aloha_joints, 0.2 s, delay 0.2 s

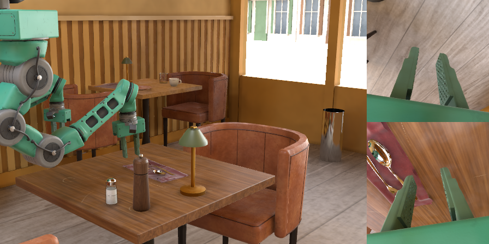R joints 19 -35 75 77 59 -146 -13, 390 -375 837, 7 -3 -100, -79 60 -8, 38. L joints -17 20 46 40 131 134 146, 563 66 812, -1 0 -100, 3 100 0, 28. Torso joints 193. Base. Camera -1141 -1152 1351, 91 34 -22, 35 -94 0
[-0.292, 0.341, 0.796, 0.704, 2.278, 2.340, 2.540, 0.27, 0.339, -0.602, 1.302, 1.338, 1.023, -2.557, -0.233, 0.37, 0.193, 0.000, 0.000, 0.000]

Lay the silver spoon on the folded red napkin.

[-0.292, 0.343, 0.795, 0.705, 2.279, 2.336, 2.542, 0.27, 0.359, -0.937, 1.369, 1.645, 1.023, -2.560, -0.134, 0.37, 0.193, 0.000, 0.000, 0.000]
